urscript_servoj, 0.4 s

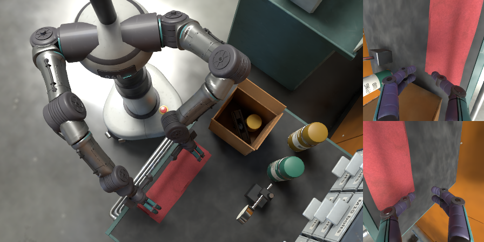R joints 115 -10 26 55 11 -19 -41, 515 53 80, 52 52 -68, 48 48 73, 24, tips 0 -18 96, 8 17 97, -8 17 97. L joints 132 34 43 116 81 69 -62, 377 198 79, 42 32 -85, -62 -58 -52, 23, tips 0 18 96, 8 -17 97, -8 -17 97. Torso joints 323. Camera 496 141 1257, -19 2 -98, 13 99 0
servoj([2.0000, -0.1693, 0.4567, 0.9606, 0.1855, -0.3401, -0.7226]) # right
rq_move(182) # right
set_thumb([0.000, -0.018, 0.096]) # right
set_index([0.008, 0.017, 0.097]) # right
set_middle([-0.008, 0.017, 0.097]) # right
servoj([2.2989, 0.5940, 0.7576, 2.0219, 1.4219, 1.2060, -1.0813]) # left
rq_move(185) # left
set_thumb([0.000, 0.018, 0.096]) # left
set_index([0.008, -0.017, 0.097]) # left
set_middle([-0.008, -0.017, 0.097]) # left
set_torso([0.323])

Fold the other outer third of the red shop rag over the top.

servoj([2.0225, -0.1591, 0.4602, 0.9859, 0.1862, -0.3411, -0.7217]) # right
rq_move(132) # right
set_thumb([0.000, -0.026, 0.096]) # right
set_index([0.008, 0.026, 0.097]) # right
set_middle([-0.008, 0.026, 0.097]) # right
servoj([2.3154, 0.5903, 0.7638, 2.0317, 1.4361, 1.2187, -1.0799]) # left
rq_move(134) # left
set_thumb([0.000, 0.025, 0.096]) # left
set_index([0.008, -0.026, 0.097]) # left
set_middle([-0.008, -0.025, 0.097]) # left
